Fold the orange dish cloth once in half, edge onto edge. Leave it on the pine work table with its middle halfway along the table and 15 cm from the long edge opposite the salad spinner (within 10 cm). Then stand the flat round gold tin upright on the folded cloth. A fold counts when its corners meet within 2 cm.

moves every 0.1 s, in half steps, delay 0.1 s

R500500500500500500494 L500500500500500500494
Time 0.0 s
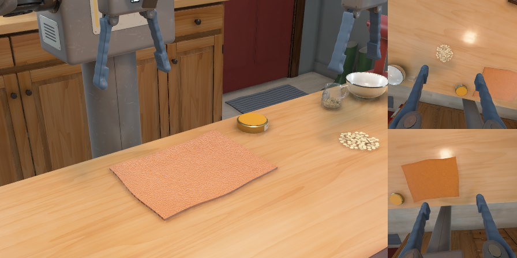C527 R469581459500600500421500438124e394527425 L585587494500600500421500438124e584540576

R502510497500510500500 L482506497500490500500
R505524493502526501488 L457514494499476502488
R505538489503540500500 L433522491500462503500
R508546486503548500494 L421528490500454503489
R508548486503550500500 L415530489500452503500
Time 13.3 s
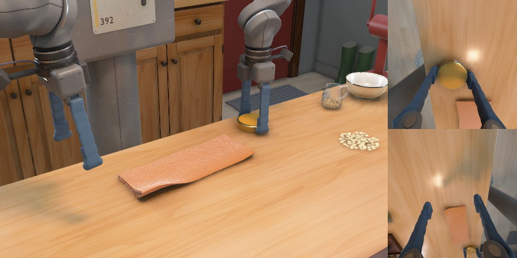C527 R445606435507600505440500580112e357550432 L536635520500600500537501407077e575512566

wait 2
L478464482e472454477
L458434463498500499500e444420458
L430422436e415400422
L415436420e401414398
L406458408e394436383
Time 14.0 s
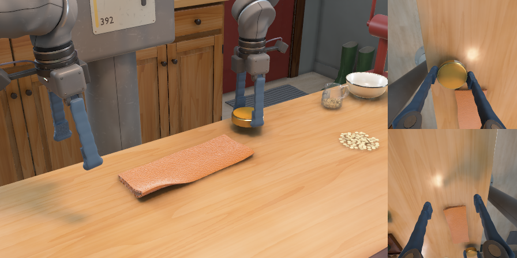C527 R445606435507600505440500580112e357550432 L528626513500600500537500407077e564499555

L399474401e393458382
L395488399e395478386
L394498397e399494394
L395508399e403508399
L396514401e408520405
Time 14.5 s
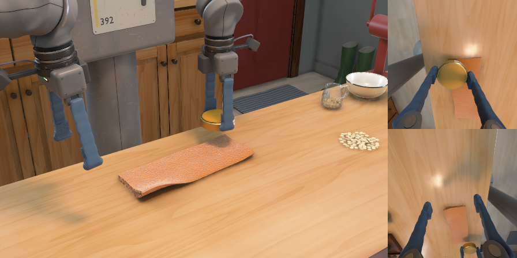C527 R445606435506600505440500580112e358550432 L505622491501600501537500407077e541494532

L406520411e417528416
L420524423e429530430
L447518450
L473510473
hold
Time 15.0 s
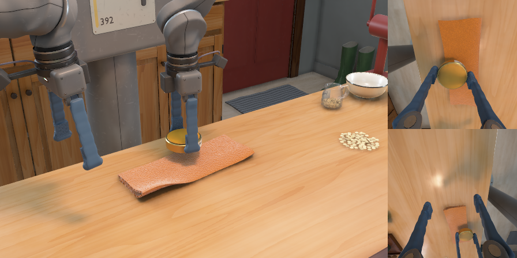C527 R445606435507600505440500580112e357550432 L491626478500600500537500407077e528499519

hold
hold
hold
L516518482
L530534465
L532540462
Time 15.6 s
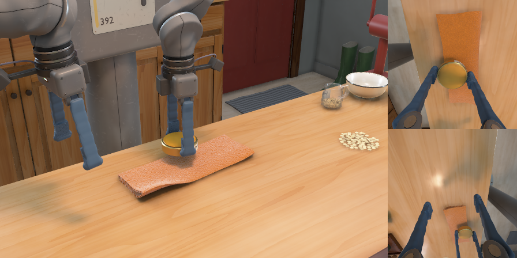C527 R445606435507600505440500580112e357550432 L491627476500600500537500407077e529501518

L523532472
L510518485
hold
hold
hold
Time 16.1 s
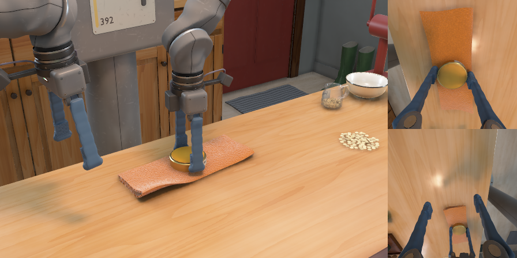C527 R445606435507600505440500580112e357550432 L495632471500600500537500407077e530506516

L500502500500500500521
hold
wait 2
L500500500
hold
L500492500
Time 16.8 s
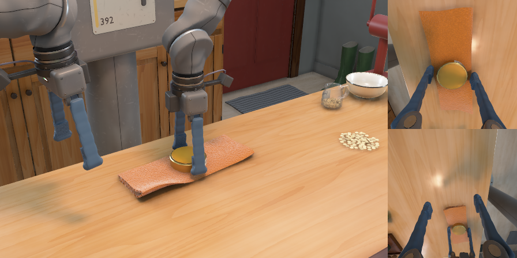C527 R445606435507600505440500580112e357550432 L495632471500600500537500407098e530506516

L503460502
L508424506
L518396513
L528388523
L543392533
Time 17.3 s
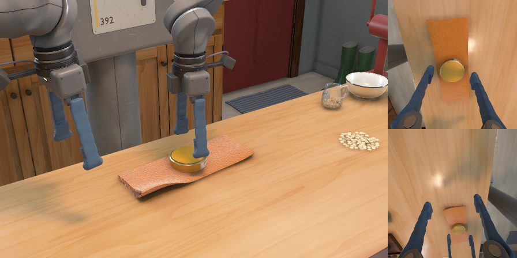C527 R445606435507600505440500580112e357550432 L498616474500600499537499407098e534497524

L554400541
L558418546
L555436544
L538462532
hold
